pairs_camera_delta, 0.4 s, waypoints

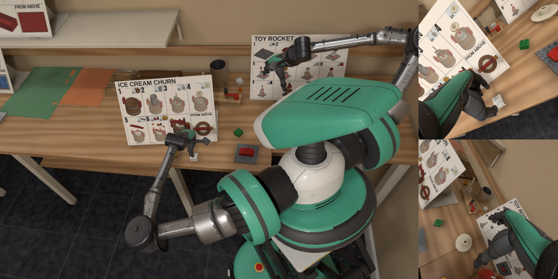R 254 -229 1142, 12 59 79, -49 -66 57, 96, tips 15 -12 123, 21 106 124, 4 106 125, -13 107 122, -28 104 102. L -68 38 1244, 12 60 79, -9 80 -59, 30, tips 15 -16 124, 15 -77 125, 6 -44 74, -10 -40 66, -21 -39 59. Base. Camera 1076, -12 -59 -79

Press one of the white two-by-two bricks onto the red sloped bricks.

R: position x=+0 y=+0 z=+0 | L: position x=-4 y=+7 z=+10 rotation rx=+0.0 ry=-0.3 rz=-0.3 grip=-1 thumb thumb_x=+0 thumb_y=+0 thumb_z=+0 index index_x=+0 index_y=+0 index_z=+0 middle middle_x=+0 middle_y=+0 middle_z=+0 ring ring_x=+0 ring_y=+0 ring_z=+0 little little_x=+0 little_y=+0 little_z=+0 | base forward=+0 left=+0 turn_left=+0.0
